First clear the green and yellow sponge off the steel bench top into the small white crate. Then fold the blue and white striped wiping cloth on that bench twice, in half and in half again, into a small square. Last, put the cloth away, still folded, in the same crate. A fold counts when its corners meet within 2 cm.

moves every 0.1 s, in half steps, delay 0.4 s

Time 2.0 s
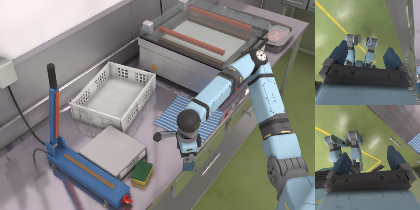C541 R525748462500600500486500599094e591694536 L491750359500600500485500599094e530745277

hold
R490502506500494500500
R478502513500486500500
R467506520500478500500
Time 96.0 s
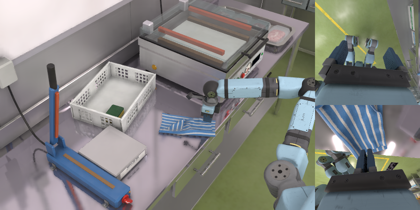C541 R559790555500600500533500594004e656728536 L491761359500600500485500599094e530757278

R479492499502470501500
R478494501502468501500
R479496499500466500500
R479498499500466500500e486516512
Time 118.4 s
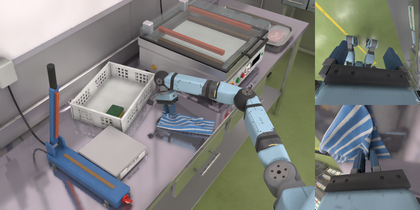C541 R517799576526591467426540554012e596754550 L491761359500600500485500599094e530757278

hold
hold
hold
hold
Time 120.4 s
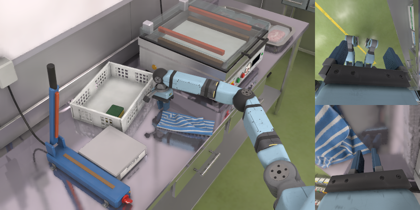C541 R509798585509599488421515560023e595755549 L491761359500600500485500599094e530757278

R507474500503500502494
R511476497
R512478491502500501491
R516478489502500504500
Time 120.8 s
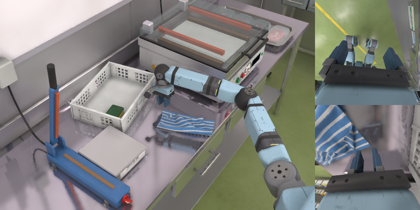C541 R509791585506599492421510560026e597753550 L491761359500600500485500599094e530757278

R520478486
R522482483502500501500
R524484484502500501500
R520486486502500501500
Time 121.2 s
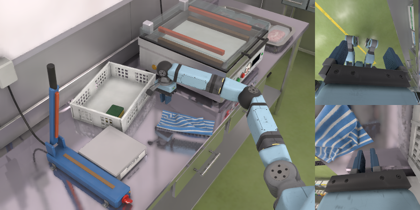C541 R511786584505600494420508560017e601751550 L491761359500600500485500599094e530757278

R514490488502500501503e521500501
hold
hold
R502502501500500500494
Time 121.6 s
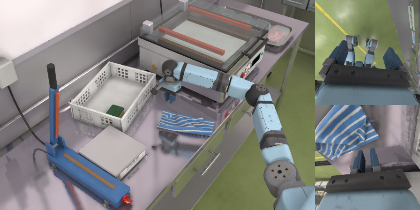C541 R517782581503600496420505560017e608748550 L491761359500600500485500599094e530757278

hold
hold
hold
hold
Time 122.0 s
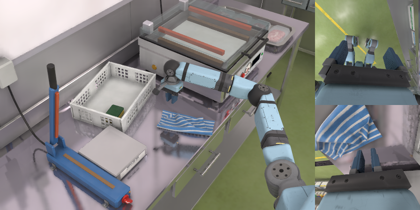C541 R518781579503600496420505560020e611748550 L491761359500600500485500599094e530756277

hold
R501502491502506501500
R501506479503512502495
R504510470506518506500
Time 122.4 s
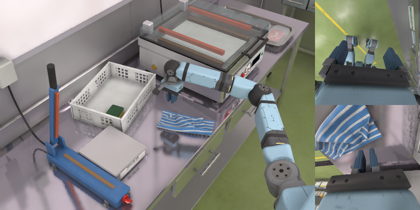C541 R518781579503600496420504560014e611748550 L491761359500600500485500599094e530756277

R505516464508522507494
R504520463508524507500
R502524466508524507500
R502526469506522506500
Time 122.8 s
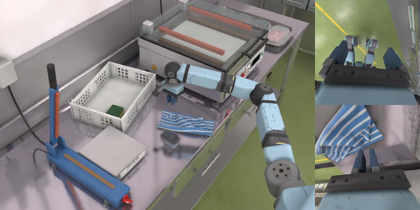C541 R518782576501600498424502565008e613747550 L491761359500600500485500599094e530756277

R502528469503522502500
R502532473500524500500
R501536479500524500500
R500540488500516500500
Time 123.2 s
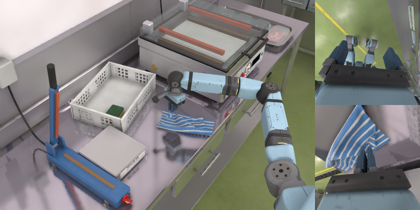C541 R519787568496600505438494578006e619745550 L491761359500600500485500599094e530756277

R500538496
R500532500
R500524500
hold
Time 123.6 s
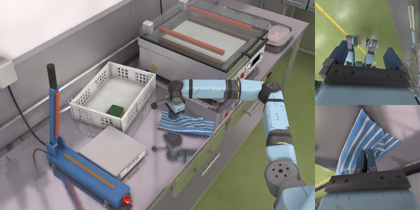C541 R519795563496600507452492588006e620744549 L491761359500600500485500599094e530756277

R500504500
R500500500
R500500500500502500500
hold
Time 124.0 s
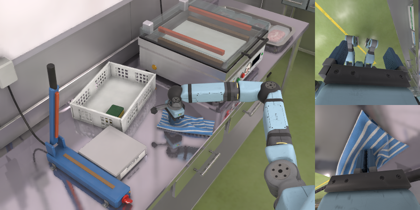C541 R519801563497600506453493588006e620744549 L491761359500600500485500599094e530756277

hold
hold
hold
R500502500
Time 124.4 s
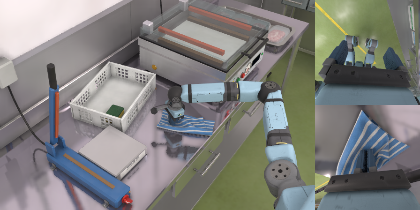C541 R519801563497600506454493588006e620744549 L491761359500600500485500599094e530756277

R500504500
R500504500
R500504500
R500504500
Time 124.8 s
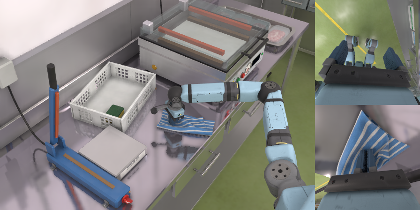C541 R519801563497600506454493588006e620744549 L491761359500600500485500599094e530756277

R500504500500500500497
hold
hold
R499504502500500500506
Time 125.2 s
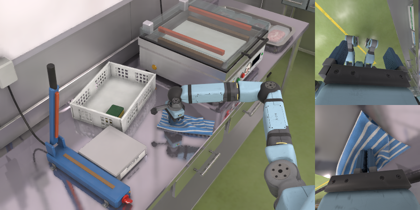C541 R519802563497600506454493588006e620744549 L491760359500600500485500599094e530756277

hold
R500504500
hold
hold
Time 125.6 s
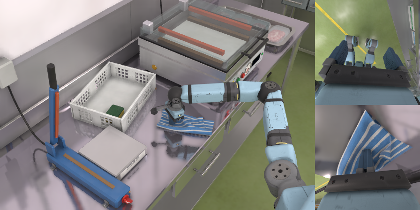C541 R519802563496600506454493588000e620744549 L491761359500600500485500599094e530757277

hold
hold
R500504500500498500500
R499504502498498499508
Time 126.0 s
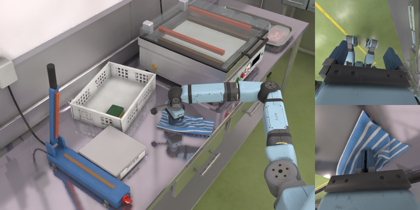C541 R519802563496600506454493588003e620744549 L491761359500600500485500599094e530757277

R498504503
R498504508498500499516
R497504510497500498500
R495504509497500498509
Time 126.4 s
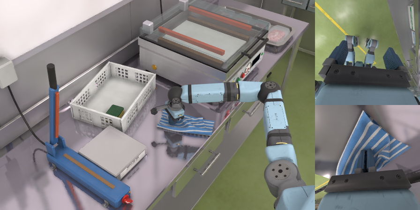C541 R519802563497600506453493588004e620744549 L491760359500600500485500599094e530757277

R494504510498500499500
R497504510498500499508
R497504510
R495504509498500499508
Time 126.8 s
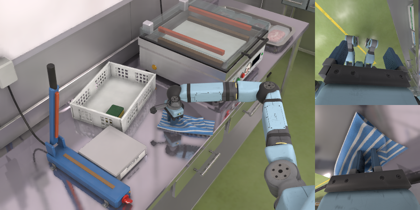C541 R519802564498600504453495588028e618744550 L491760359500600500485500599094e530757277

R495504509
R495504509500500500509
R496504511
R496504511500500500508
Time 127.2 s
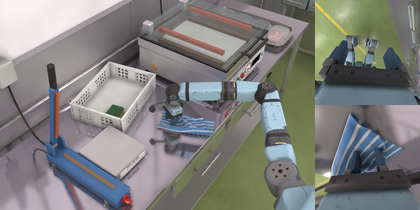C541 R518802566498600503453497588044e617745550 L491760359500600500485500599094e530756277

R495504509
R495504509500500500508
R495504509
R495504509500500500509
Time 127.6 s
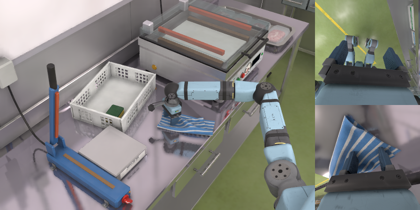C541 R517802568499600502453498588061e615745550 L491760359500600500485500599094e530756277

R497504510
R497504510500500500507
R495504509
R495504509502502501508
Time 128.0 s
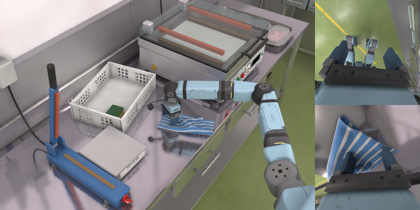C541 R516802570499600501453498588078e614746550 L491760359500600500485500599094e530756277

R497504510
R498504508
R497504505
hold
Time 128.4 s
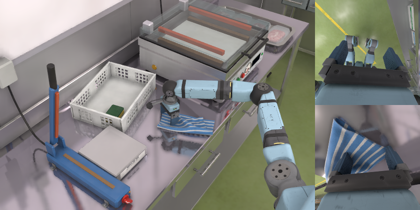C541 R515802572499600501453499588093e613747550 L491760359500600500485500599094e530756277

hold
R499494502
R499482502
R500470500
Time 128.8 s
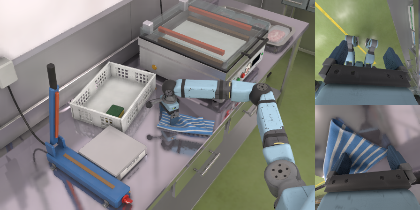C541 R514802573499600501453499588094e612747550 L491760359500600500485500599094e530757277

R500464500500496500489
R500468500500486500500
R500478500501474498478
R503482499499468497500
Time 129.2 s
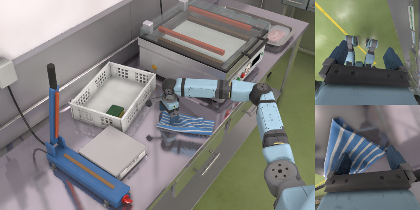C541 R514799573499600501453498588094e612747550 L491761359500600500485500599094e530757277

R503484499498466499489
R503486499500466500500
R502486497500466500489
R502488497500466500500
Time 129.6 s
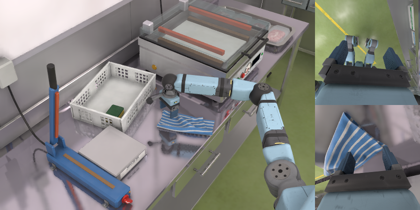C541 R514793573499600501441498581072e612747550 L491761359500600500485500599094e530756277

R503492499498468499489
R503496499499468497500
R503500499499466497490
R502502497499466497500
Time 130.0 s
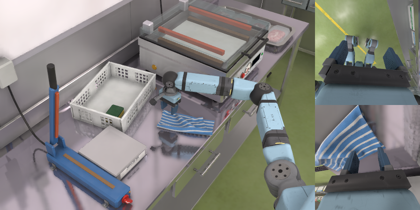C541 R515790572499600501422499562050e613746550 L491761359500600500485500599094e530756277

R503504495499466497490
R503506495499466495500
R505510496499468495491
R505512496500468496500
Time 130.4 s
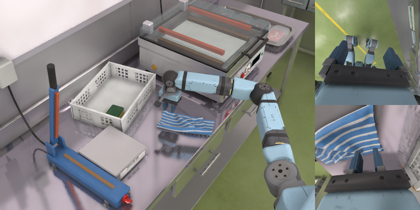C541 R515789572501600500408501540029e613746550 L491761359500600500485500599094e530756277

R504514498500468496497e497508501
R501516498498472496500
R498520499499478497500
R500530500501488498500
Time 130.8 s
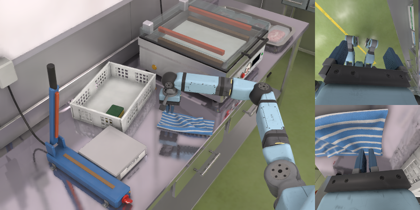C541 R516791571504600500401504515010e612746550 L491761359500600500485500599094e530756277

R501538498
R500536500
R500528500
R500514500
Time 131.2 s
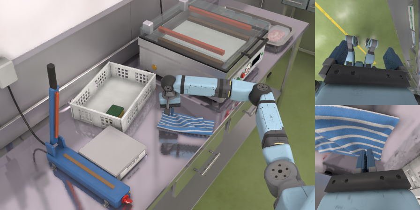C541 R516796571507600501400507495004e611747550 L491760359500600500485500599094e530757277

hold
R500502500
R500502500
hold
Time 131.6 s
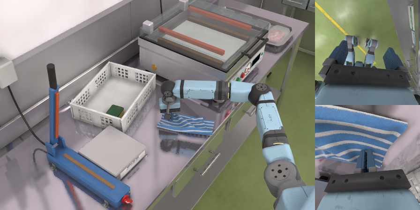C541 R516802571507600501400507495004e611747550 L491761359500600500485500599094e530757277

hold
R500502500
R500504500
hold
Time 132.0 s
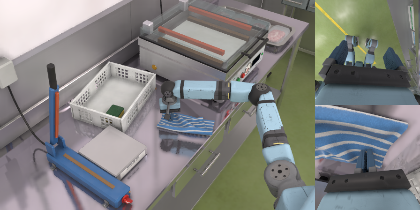C541 R517802571507600501400507495004e611747550 L491761359500600500485500599094e530757277

hold
hold
hold
hold
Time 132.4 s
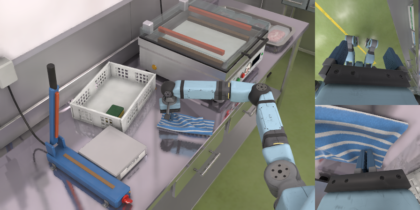C541 R517802571507600501400507495004e611747550 L491760359500600500485500599094e530757277

hold
hold
hold
R500504500498500499500
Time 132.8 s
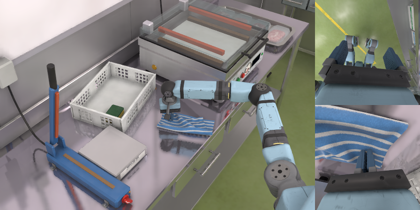C541 R517802571507600501400507495004e611747550 L491761359500600500485500599094e530757277

R503504499498500499507
R504504500
R507504500499500502516
R509504501
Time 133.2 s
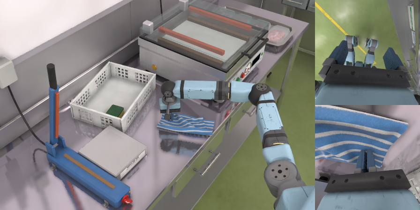C541 R517802571507600501400507495004e611747550 L491761359500600500485500599094e530757277

R511504502501500503508
R511504502501500503500
R511504502499500502509
R509504501499500502500
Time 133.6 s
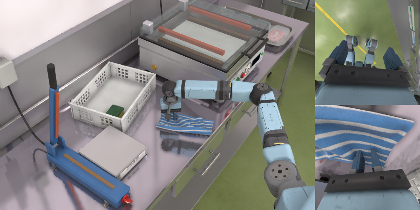C541 R518802570506600500400506495020e612747550 L491760359500600500485500599094e530757277

R509504501499500502508
R511504502
R511504502500500500510
R511504502
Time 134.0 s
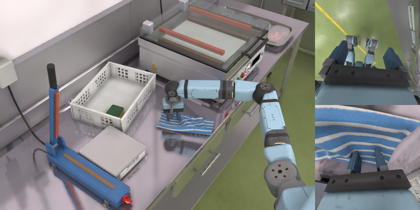C541 R520802571504600500400504495037e615745550 L491760359500600500485500599094e530757277

R511504502500500500509
R511504502
R511504502500500500509
R511504502
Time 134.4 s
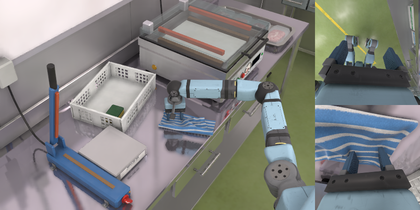C541 R522802571503600500400503495053e617744550 L491761359500600500485500599094e530757277

R512504500500498500510
R510504499
R509504501498500499508
R508504502
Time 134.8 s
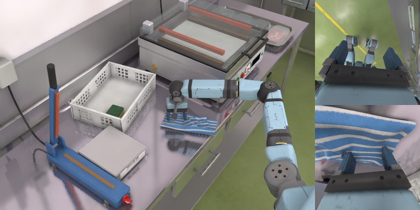C541 R524802571502600500400502495069e620743549 L491761359500600500485500599094e530757277

R510504503500500500508
R511504502
R509504501
hold
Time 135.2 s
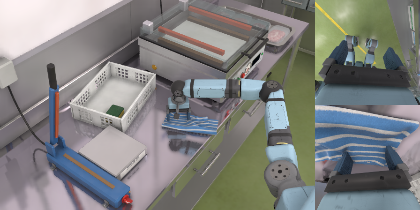C541 R526802571502600500400502495086e621743549 L491760359500600500485500599094e530757277

hold
hold
R500492500
R500478500
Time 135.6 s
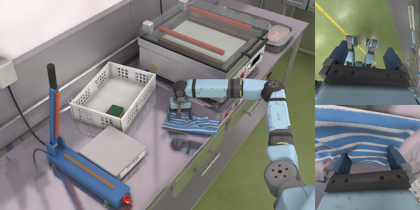C541 R528802571502600500400502495094e623742549 L491761359500600500485500599094e530757277

R500464500
R500458500500502500500
R502466501500512500500
R504476500500524500495
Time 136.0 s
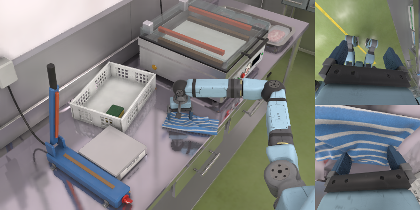C541 R528801571502600500400502495094e624742549 L491761359500600500485500599094e530757277

R508480498500530500500
R514482497500532500496
R519484495500534500500
R522484494502534501496
